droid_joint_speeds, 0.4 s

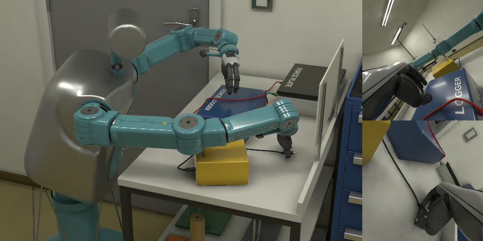R joints 113 14 -76 37 110 -75 -76, 745 -96 -3, 23 1 -97, -5 100 0, 2, tips 18 34 106, 19 57 107, 6 43 73. L joints 125 55 -84 109 131 -41 -27, 553 80 142, 8 -50 -86, -28 82 -50, 24, tips 15 -27 124, 21 -66 125, 4 -66 125. Torso joints 71. Base. Camera 635 -1797 929, -12 89 -43, 99 13 -2

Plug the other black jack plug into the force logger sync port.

[0.10, 0.01, -0.14, 0.01, 0.14, 0.01, 0.02, 1.00, 0.000, 0.012, -0.002, 0.001, -0.010, -0.005, 0.000, 0.000, -0.006, 0.02, 0.00, 0.00, 0.01, 0.00, -0.01, 0.01, 0.75, 0.000, 0.000, 0.000, 0.000, 0.000, 0.000, 0.000, 0.000, 0.000, -0.004, 0.000, 0.000, 0.000]
